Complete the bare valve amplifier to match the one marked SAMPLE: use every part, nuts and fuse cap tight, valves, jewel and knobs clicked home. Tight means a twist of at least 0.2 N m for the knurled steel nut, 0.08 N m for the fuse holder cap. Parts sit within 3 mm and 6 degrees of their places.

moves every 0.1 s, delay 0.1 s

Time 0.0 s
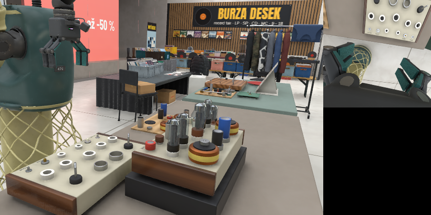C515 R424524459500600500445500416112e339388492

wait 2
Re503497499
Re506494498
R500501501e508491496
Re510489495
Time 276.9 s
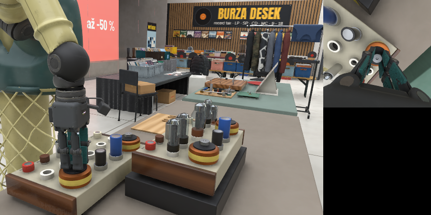C515 R450572391501600500477500403021e392415427

R500498501500556501500e531493521
R500498501500554501500
R500498501500554501500
R500498501500555501500
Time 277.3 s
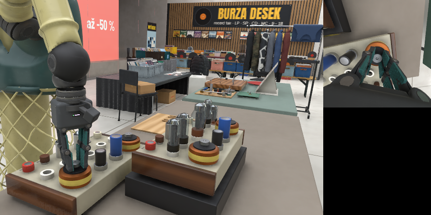C515 R450572391501600500413500450021e405412436

R501498501500554501500
R500498501500554501500
R500498501500554500500
R500498501500555501500
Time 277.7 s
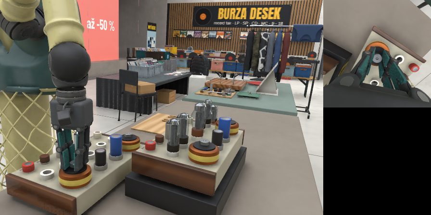C515 R450572391500600500405500530021e418411445

R500498501500555501500
R500498501500554501500e528507523
R500498501500554501500
R500498501500554500500
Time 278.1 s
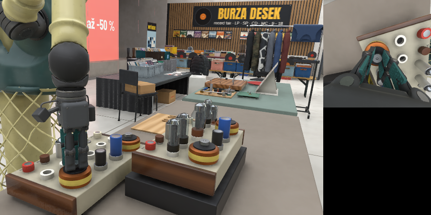C515 R450572391500600500457500591021e430413454

R500498501500555501500
R500498501500555501500
R500498501500555501500
R500498501500554500500
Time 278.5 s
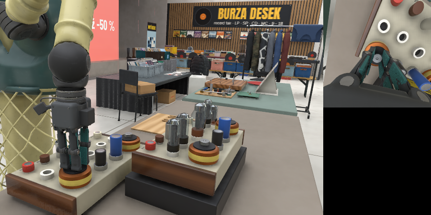C515 R450572391500600500537500593021e443419464

R500498501500542500500
R500498501500521501500
hold
hold
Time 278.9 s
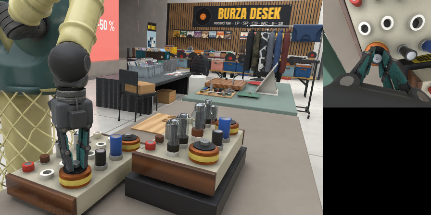C515 R450572391500600500583500556021e452425472

R500498501500499500515
hold
R500498501
hold
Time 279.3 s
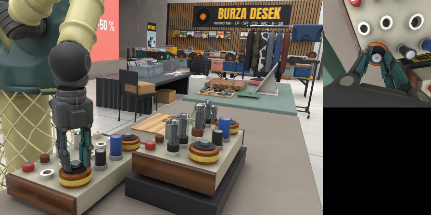C515 R450572391500600500583499556037e452425472

R499500500500496500500
R499500500500477500500
R499499501500457500500
R499499501500447500500
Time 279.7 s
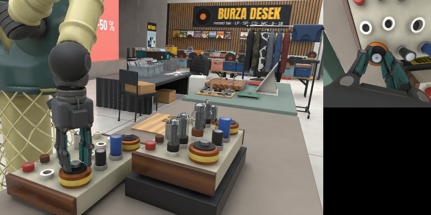C515 R450572391500600500574500568037e450423470

R500499501500445500500
R500500501500445500500
R500500501500446500500
R500499500500445500500
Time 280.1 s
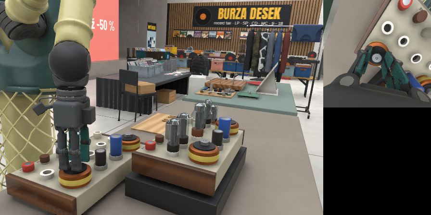C515 R450572391500600500502500600037e438416460

R500499500500445500500
R500499501500446500500
R500499501500446500500
R500499501500446500500
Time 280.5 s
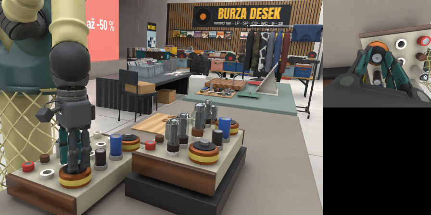C515 R450572391500600500428500570037e426412451

R500499500500445500500e468497475
R500499500500445500500
R499500501500446500500
R500500501500445500500
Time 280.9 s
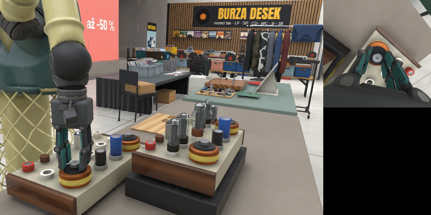C515 R450572391500600500400500495037e413411441

R500499501500445500500
R500499501500446500500
R500500501500446500500
R500499500500446500500
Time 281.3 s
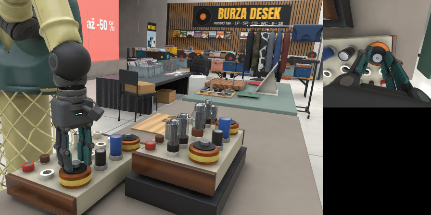C515 R450572391500600500436500423037e400412433

R500499500500446500500
R500500501500446500500e465514477
R500500501500445500500
R500500501500446500500
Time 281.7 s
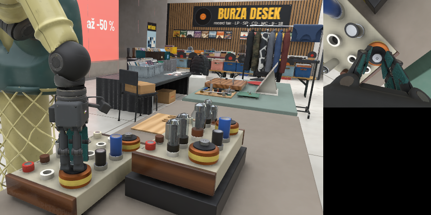C515 R450572391500600500512500401037e386417424

R500499501500445500500
R500499501500445500500e468522480
R500499501500450500500
R500500501500468500500
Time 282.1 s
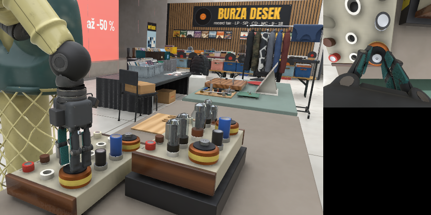C515 R450572391500600500581500441037e372425415

hold
hold
hold
R500499501500500500500
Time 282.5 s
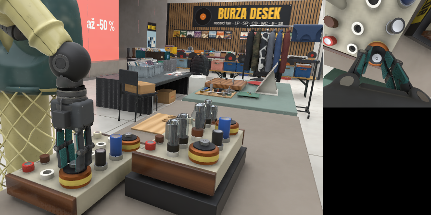C515 R450572391500600500594500466037e368428413

hold
R499500500
hold
R499500500500500500464
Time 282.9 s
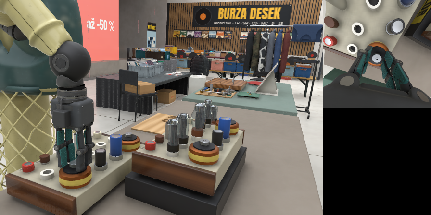C515 R450572391500600500594500466037e368429413

hold
hold
hold
hold
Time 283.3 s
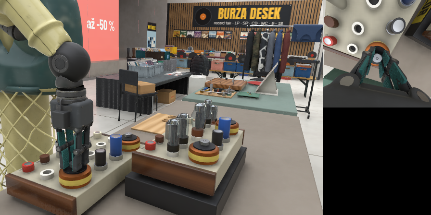C515 R450572391500600500594500466022e368429413

hold
R500499501500512500500
R500499501500534500500e516487510
R500499501499550500500
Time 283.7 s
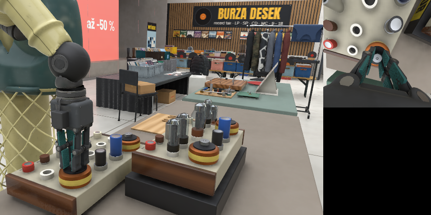C515 R450572391500600501589500454021e369428413

R500499501499555500500e530480518
R500499501500555501500
R499499501500554501500
R499499501500555501500
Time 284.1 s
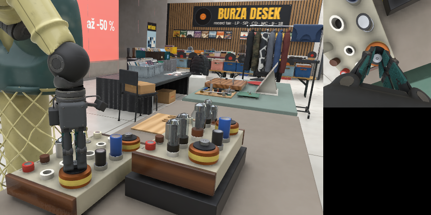C515 R450572391501600500528500404021e380420420

R500499501500555501500
R500499501500554501500
R499499501500554501500
R499499501500555501500
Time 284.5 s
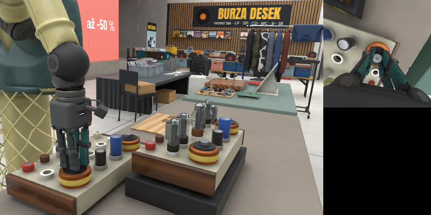C515 R450572391501600500448501414021e395414429

R499499501500554501500e529495521
R499499501500555501500
R500499501501555501500
R500498501501555501500
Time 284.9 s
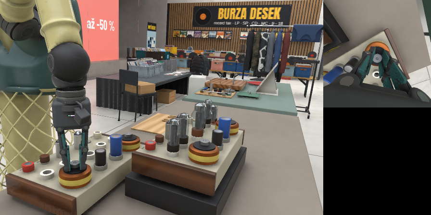C515 R450572391501600500402501480021e408411438

R500499501500554501500
R500498501500554501500
R500498501500554501500
R500498501500554501500
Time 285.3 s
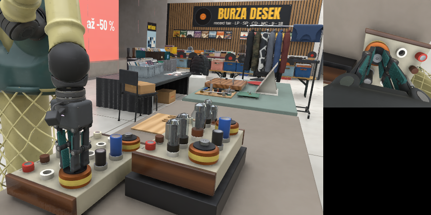C515 R450572391501600500418501557021e420412446

R499498501500555501500e531507525
R499498501500555501500
R499498501500554501500
R499498501500554501500
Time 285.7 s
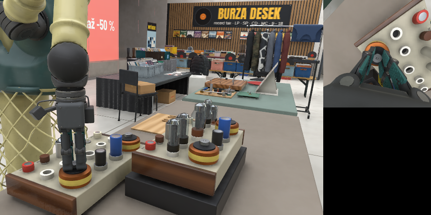C515 R450572391501600500487500599021e433414456

R500498501500554501500
R500498501501555501500e531518526
R499498501501555501500
R499498501500543501500
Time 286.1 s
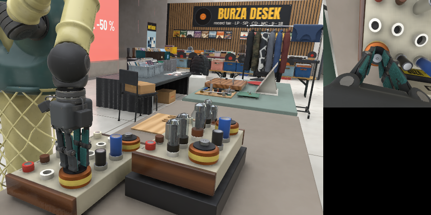C515 R450572391501600500564499577021e446421467

R499498501500520501500
hold
hold
R499498501500500501515
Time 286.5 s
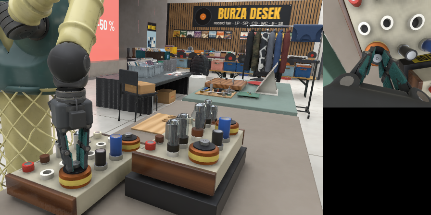C515 R450572391501600500583499556021e452425471

hold
hold
hold
hold
hold
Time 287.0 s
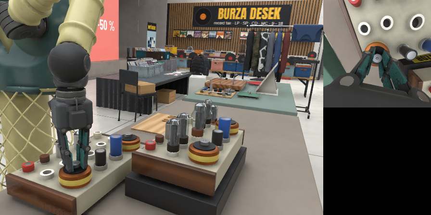C515 R450572391500600500583499556021e452425471

hold
hold
R500500500499496500500
R500500500500477500500
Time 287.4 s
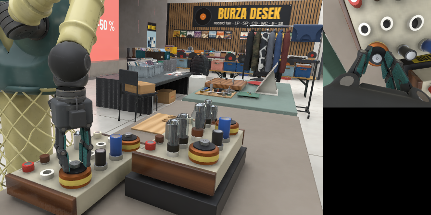C515 R449572391500600500583500556036e452425472

R500499501500457500500
R500499501500447500500
R500499500500445500500
R500500500500445500500
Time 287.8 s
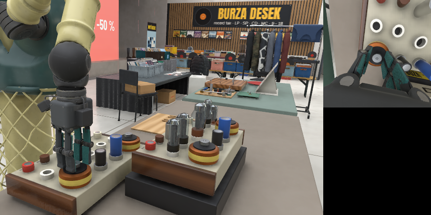C515 R450572391500600500542500591036e445420465

R500500501500446500500
R499499501500446500500
R500499501500446500500
R500499501501446500500
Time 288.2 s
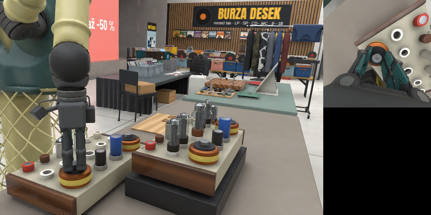C515 R450572391500600499462500593036e432414455

R500499500501446500500
R500500500500446500500e469496476
R500499501500445500500
R500499501500445500500
